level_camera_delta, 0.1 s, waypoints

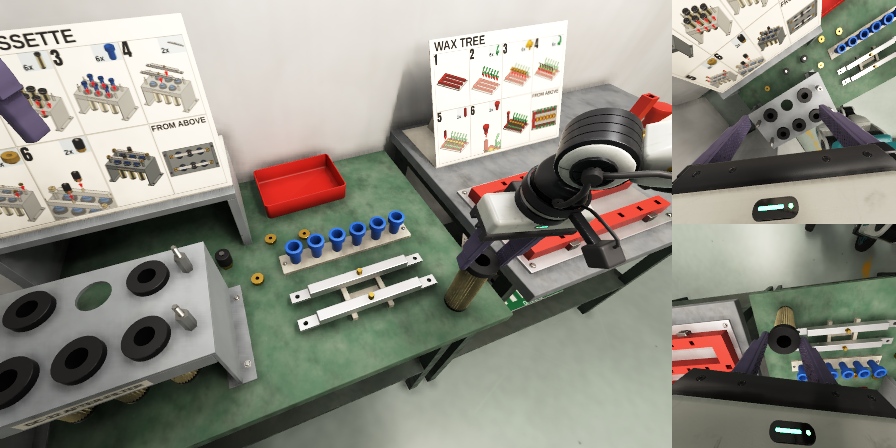R 250 431 293, -1 98 18, -100 0 -9, 57. L -371 165 273, 0 100 0, 100 0 -5, 128. Base. Head 3 49. Camera 592, 0 76 65, 100 0 0

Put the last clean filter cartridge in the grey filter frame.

R500470500500500500490 L499499500 B500500500 E501500
